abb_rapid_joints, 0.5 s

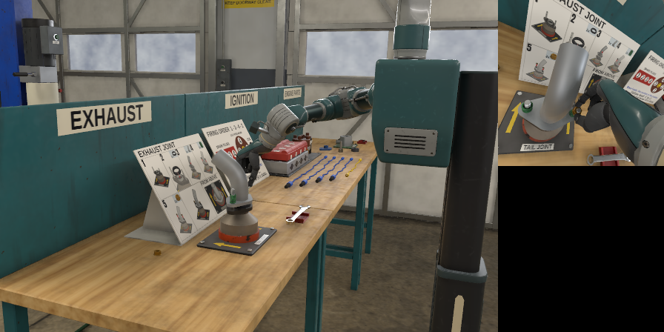R joints 74 57 -89 125 -142 80 -84, 497 -151 165, 3 10 -99, 94 -33 -1, 2, tips 13 34 123, 20 59 125, 7 44 69, -9 40 61, -21 40 55. Torso joints 801. Base. Camera -5 1110 491, 36 -91 -20, -93 -37 2
MoveAbsJ [73.7,56.6,-89.3,125.4,-142.1,80.2,-84.1], vmax, fine, tool0;
g_MoveTo 2.3;
Set_thumb [12.7,34.1,123.4];
Set_index [20.4,59.1,125.1];
Set_middle [6.7,43.7,68.7];
Set_ring [-9.5,39.9,61.1];
Set_little [-20.8,40.0,55.0];
Set_torso [801.0];
Set_base [0.0,0.0,0.0];

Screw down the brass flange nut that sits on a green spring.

MoveAbsJ [72.1,45.3,-84.9,118.9,-135.1,105.1,-56.8], vmax, fine, tool0;
g_MoveTo 0.0;
Set_thumb [18.4,42.6,121.3];
Set_index [16.6,51.3,122.3];
Set_middle [6.7,43.7,63.8];
Set_ring [-9.9,40.3,57.4];
Set_little [-21.1,41.0,51.5];
